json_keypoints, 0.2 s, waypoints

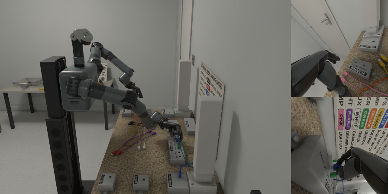R 657 -124 72, 15 -82 -55, 92 -9 39, 0, tips 18 44 121, 25 66 127, 6 45 63, -14 43 56. L 370 412 148, 10 -6 -99, -56 -83 -1, 96, tips 17 13 122, 29 -106 123, 6 -107 125, -18 -107 121. Base. Camera 497 -1399 808, -3 94 -34, 100 3 0
{"right": {"points": [639.0, -25.8, 138.0, 648.3, -123.4, 68.1, 666.6, -125.2, 75.9], "thumb": [17.7, 44.4, 121.3], "index": [25.2, 65.8, 126.9], "middle": [5.6, 44.7, 63.2], "ring": [-13.6, 43.0, 56.5]}, "left": {"points": [358.5, 418.6, 267.1, 337.7, 363.4, 147.5, 402.4, 459.7, 148.1], "thumb": [16.8, 12.6, 122.0], "index": [29.1, -106.0, 123.5], "middle": [5.6, -106.9, 124.6], "ring": [-18.0, -107.0, 121.0]}, "base": [0.0, 0.0, 0.000]}

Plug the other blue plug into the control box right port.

{"right": {"points": [627.4, -26.3, 133.4, 644.9, -124.9, 66.6, 663.5, -124.5, 73.9], "thumb": [21.0, 52.7, 118.4], "index": [24.9, 57.6, 124.9], "middle": [5.6, 44.7, 63.3]}, "left": {"points": [358.5, 418.6, 267.0, 337.7, 363.5, 147.4, 402.3, 459.8, 148.0]}}
